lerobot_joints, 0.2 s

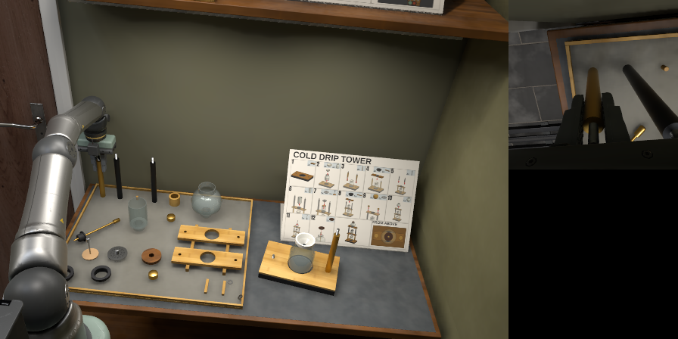R joints -17 75 -26 35 26 74 2, 760 118 910, 0 0 -100, 0 -100 0, 18. Torso joints 586. Base. Camera -553 -370 1910, 81 -2 -59, 4 -100 8
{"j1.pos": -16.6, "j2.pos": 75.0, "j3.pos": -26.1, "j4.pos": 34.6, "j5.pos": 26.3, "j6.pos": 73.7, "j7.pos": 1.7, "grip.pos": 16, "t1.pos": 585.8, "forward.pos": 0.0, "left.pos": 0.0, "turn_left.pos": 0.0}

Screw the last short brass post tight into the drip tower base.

{"j1.pos": -16.6, "j2.pos": 73.4, "j3.pos": -26.1, "j4.pos": 34.9, "j5.pos": 26.0, "j6.pos": 74.9, "j7.pos": 1.7, "grip.pos": 0, "t1.pos": 585.9, "forward.pos": 0.0, "left.pos": -0.1, "turn_left.pos": 0.0}
